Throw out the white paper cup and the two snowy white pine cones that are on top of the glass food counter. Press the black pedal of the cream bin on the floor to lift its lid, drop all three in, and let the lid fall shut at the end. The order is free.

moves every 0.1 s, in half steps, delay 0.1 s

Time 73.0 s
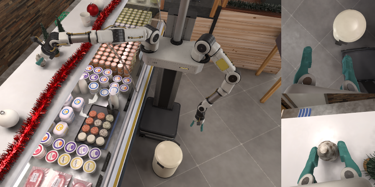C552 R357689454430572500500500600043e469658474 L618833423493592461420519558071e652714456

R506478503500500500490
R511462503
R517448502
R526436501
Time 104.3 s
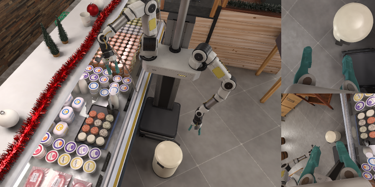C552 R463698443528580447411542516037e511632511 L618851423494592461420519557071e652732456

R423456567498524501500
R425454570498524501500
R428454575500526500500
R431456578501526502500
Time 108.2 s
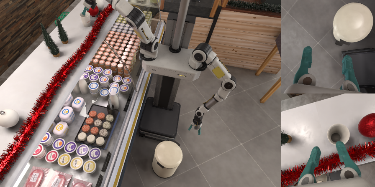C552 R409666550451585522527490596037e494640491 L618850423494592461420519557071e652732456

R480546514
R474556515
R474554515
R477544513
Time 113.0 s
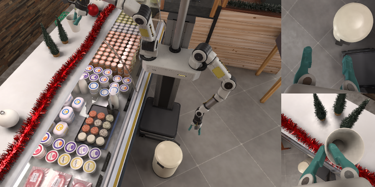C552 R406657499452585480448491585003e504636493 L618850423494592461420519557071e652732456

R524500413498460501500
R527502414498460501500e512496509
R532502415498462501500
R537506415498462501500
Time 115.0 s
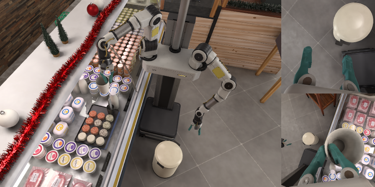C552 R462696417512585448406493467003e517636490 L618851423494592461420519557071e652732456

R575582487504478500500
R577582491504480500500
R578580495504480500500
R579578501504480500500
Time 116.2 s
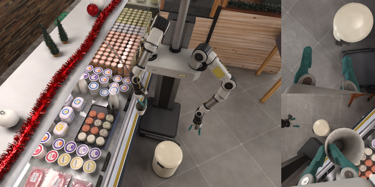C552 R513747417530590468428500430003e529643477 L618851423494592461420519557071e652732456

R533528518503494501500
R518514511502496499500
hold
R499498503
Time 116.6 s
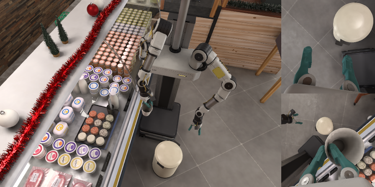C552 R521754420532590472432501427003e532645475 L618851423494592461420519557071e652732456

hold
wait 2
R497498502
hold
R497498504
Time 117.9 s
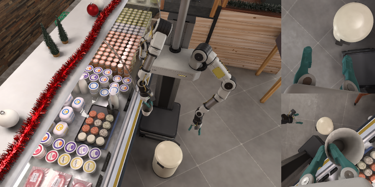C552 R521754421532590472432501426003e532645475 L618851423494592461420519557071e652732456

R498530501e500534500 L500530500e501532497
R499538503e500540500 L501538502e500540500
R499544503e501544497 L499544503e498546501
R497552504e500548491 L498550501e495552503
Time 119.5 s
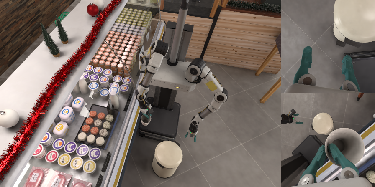C552 R521789421532590472432501426003e532680474 L618886423494592461420519557071e651767456

R498540501e500542500 L501540502e500540500
R499538503e500542500 L498538501e500540500
R499536503e499540503 L498536501e502538499
R499540503e500542500 L500538500e502540499
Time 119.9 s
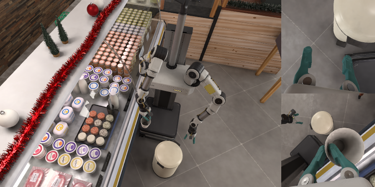C552 R521798421532590472432501426003e532689474 L618895423493592461420519557071e651776456

R498542501e499544498 L501540502e500542500
R498542501e499544498 L501542502e500542500
R499540503e500542500 L498542501e499544498
R499542503e500542500 L498542501e497544499
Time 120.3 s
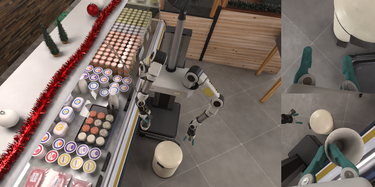C552 R521806421532590472432501426003e532698474 L618903423494592461420519557071e651785456

R498540501e500542500 L498538501e500540500
R498542501e500544500 L500540500e500542500
R499540503e500542500 L500540500e500542500
R499540503e500540500 L499540503e500542500
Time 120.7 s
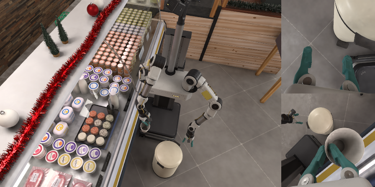C552 R521816421532590472432501426003e532707474 L618913423494592461420519557071e651794456

R498538501e500540500 L499538503e500540500
R498536501e501540502 L500536500e502538499
R499530503e500536509 L500528500e505532497
R499520503e500528509 L500520500e505524497
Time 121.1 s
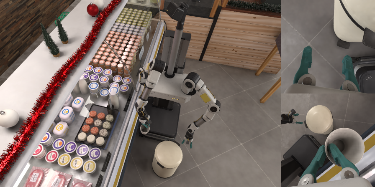C552 R521825421532590472432501427003e532716474 L618922423493592461420519557071e651803456

R499512503e500516504 L500512500e502514499
L500504500
hold
hold
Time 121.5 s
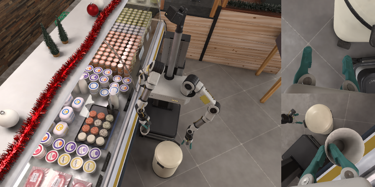C552 R521828421532590472432501427003e532719476 L618925423493592461420519557071e652806456

hold
hold
R500506500e500508500 L500506500e500508500
R500516500e500518500 L500516500e500518500
R499528503e500528500 L498526501e500528500
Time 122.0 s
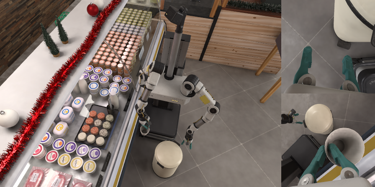C552 R521829421532590472432501426003e532720476 L618926423494592461420519557071e652807456

R499536503e500538500 L498536501e500538500
R498546501e501546497 L501546502e498546501
R498554501e501552490 L501554502e494554501
R499550503e501546493 L498548501e496550500
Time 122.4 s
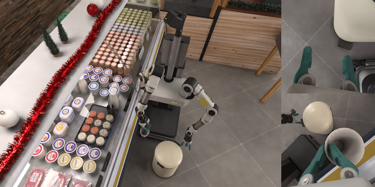C552 R521838421532590472432501426003e532728475 L618935423494592461420519557071e652815456

R499542503e499542498 L498540501e498544501
R498538501e500540500 L500538500e500542500
R498538501e500540500 L500538500e500540500
R498538501e500540500 L498540501e500540500
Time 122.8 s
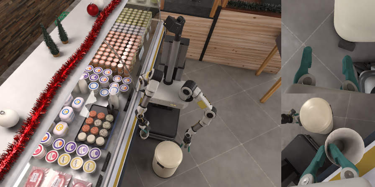C552 R521848421532590472432501426003e532737474 L618945423494592461420519557071e651825456

R498538501e501540502 L500538500e500540500
R498540501e500542500 L500540500e500542500
R501542502e500542500 L500540500e500542500
R501542502e500542500 L499540503e499542498
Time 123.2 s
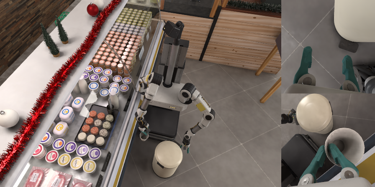C552 R521856421532590472432501426003e532746474 L618954423493592461420519557071e651834456

R498542501e500542500 L501540502e499542498
R498538501e500542500 L500538500e500542500
R499538503e501540502 L500538500e500540500
R499538503e501540502 L498538501e500540500
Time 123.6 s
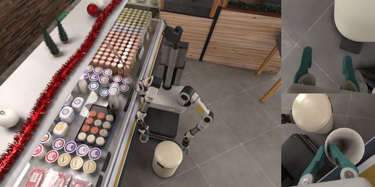C552 R521866421532590472432501426003e532755474 L618963423494592461420519557071e651842456

R498538501e500542500 L500540500e500542500
R500540500e500542500 L500540500e500542500
R500538500e499540503 L500538500e502540499
R498530501e498536508 L500528500e505532497
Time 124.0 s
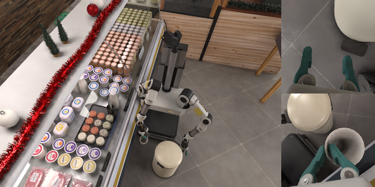C552 R521874421532590472432501426003e532764474 L618971423493592461420519557071e651851456

R499518503e499524507 L500518500e505522497
hold
hold
hold
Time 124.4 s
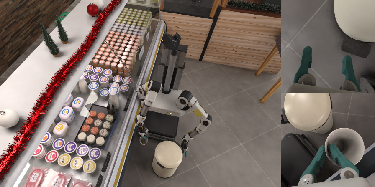C552 R521877421532590472432501427003e532769476 L618975423493592461420519557071e652856456

hold
hold
L494510497
L486522492
L481534487500502500500
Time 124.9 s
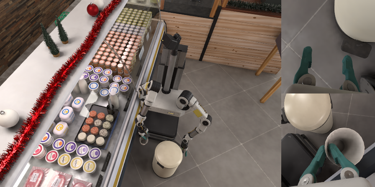C552 R521878421532590472432501427003e532769476 L618976423494592461420519557071e651857455

L480538486
L485534490
L492526493
L498520497500500500500
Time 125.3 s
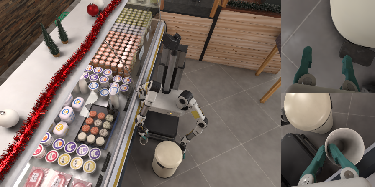C552 R521878421532590472432501427003e532769476 L614984420493592461420518558071e644864455

L498516501
L499514503
L501514502
L500516500
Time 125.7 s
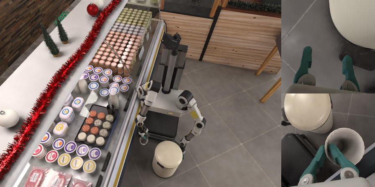C552 R521878421532590472432501427003e532769476 L613988420493592461420518558071e641867456

L500516500
L500524500
R500500500 L500528500
L500528500
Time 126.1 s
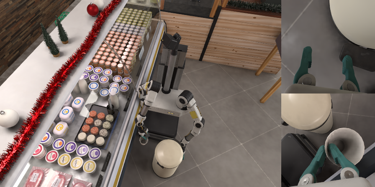C552 R521878421532590472432501426003e532769475 L614990420492592462420517558071e639870457

R503502501 L500526500
R513510507503496501500 L500520500
R529522516503494501500
R549536525505490502500 L500506500
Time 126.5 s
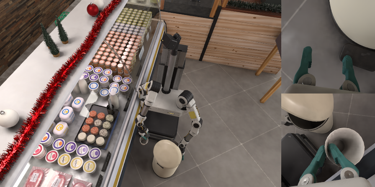C552 R521878421532590472432501426003e532770475 L614994420492592462420517558071e636873459

R563546534505486502500
R570546534505484502500
R575542531503484501500 L500502500499500498500
R581534526498484501500
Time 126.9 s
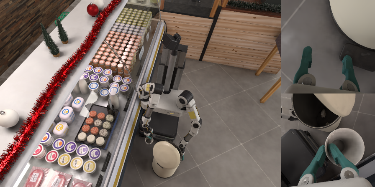C552 R534888427533592479440504420003e537773473 L613995420492592462420517558071e636874459

R586522518494484501500
R589510503488486500500
R590504488485486497500
R590504477483488498500
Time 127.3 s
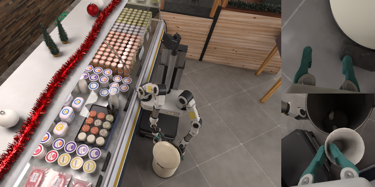C552 R553894431535592480450500414003e544775473 L613995420492592462420517558071e636874459

R586506465481488499500e543524508
R580508455478490498500
R574508449477492497500
R563506453480494497500
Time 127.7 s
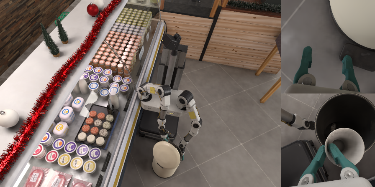C552 R571896424538588472458489410003e552780474 L613995420492592462420517558071e636874458

R548504459485496497500
R535502469487498498500
R523500480490498499500
R512498489
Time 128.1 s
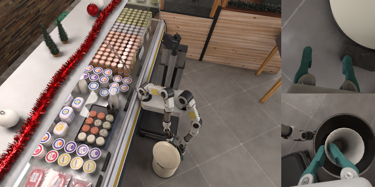C552 R583898415540584464461480410003e558786474 L613995420492592462420517558071e636874458

hold
hold
hold
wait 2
R499498498
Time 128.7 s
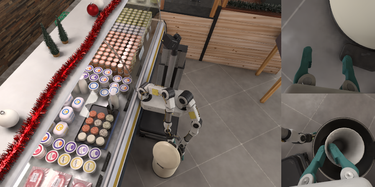C552 R584898414540583462461478411003e559787474 L613995420492592462420517558071e636874458

R498498497
hold
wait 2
R499498503500500500537
hold
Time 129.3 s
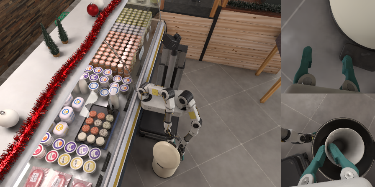C552 R584898413540583462461478411003e559787474 L613995420492592462420517558071e636874458

hold
R500500500
hold
hold
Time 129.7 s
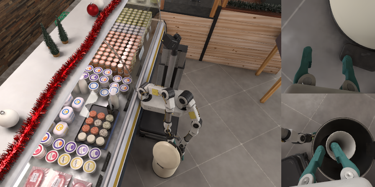C552 R584898414540583462461478411027e559787474 L613995420492592462420517558071e636874458

hold
hold
hold
hold
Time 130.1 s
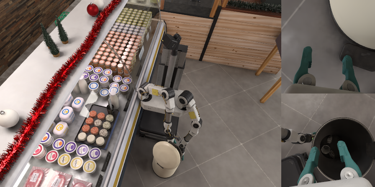C552 R584898414540583462461478411043e559788474 L613995420492592462420517558071e636874458

hold
hold
hold
hold
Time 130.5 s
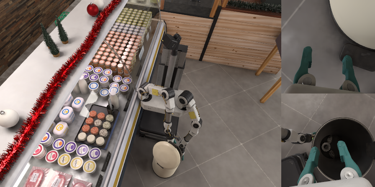C552 R584898414540583462461478411043e559788474 L613995420492592462420517558071e636874458

R492494509502500499500
R480492518504502500500
R467490528510502501500
R457492533513504502500
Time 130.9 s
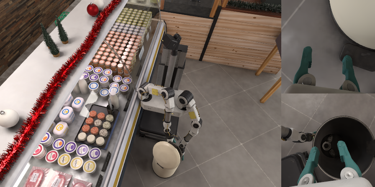C552 R583897415540583463461479410043e558786474 L613995420492592462420517558071e636874459

R442490544516506500500
R430488551519508501500
R419488548522508502500
R415490541522510502507
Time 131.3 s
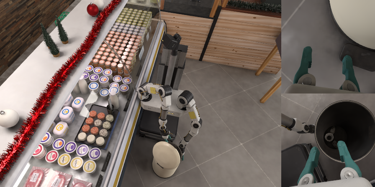C552 R573895423539587469458487410043e552779475 L613995420492592462420517558071e636874459

R409494531519512501500
R406494521516514500515
R406490505514514501500 L500494500e506500506
R408480492510516501507 L500488500498500497500
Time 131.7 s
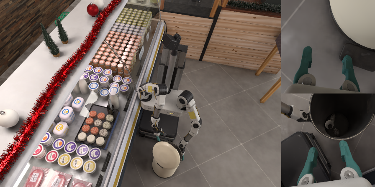C552 R552893431536591479449500414058e543775474 L613995420492592462420517558071e636874459

R414470482504516500500 L500482500
R418460473499516498507 L500478500
R424452467495516498500 L502476499
R431450468495514498500 L500476500
